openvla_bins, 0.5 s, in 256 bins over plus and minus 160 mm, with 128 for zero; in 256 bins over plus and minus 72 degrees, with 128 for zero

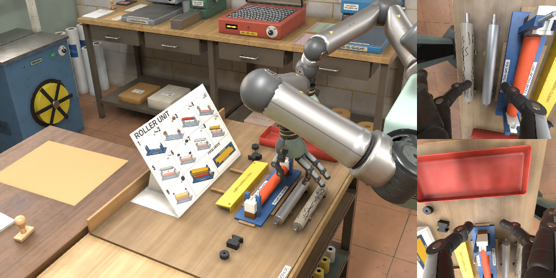R 336 -26 1712, 6 87 49, 86 21 -47, 48, tips 0 -34 145, 23 101 131, 0 32 146, -23 102 130. L 260 119 1501, 14 89 44, -85 -12 52, 53, tips 0 36 146, 23 -101 130, 0 -35 147, -23 -101 130. Base. Camera 1825, -5 -87 -49

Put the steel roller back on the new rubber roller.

128 128 128 128 128 128 97 128 128 128 128 128 128 128 128 128 128 128 128 128 128 128 128 128 128 254 128 151 126 128 144 137 128 104 126 128 143 137 128 128 128
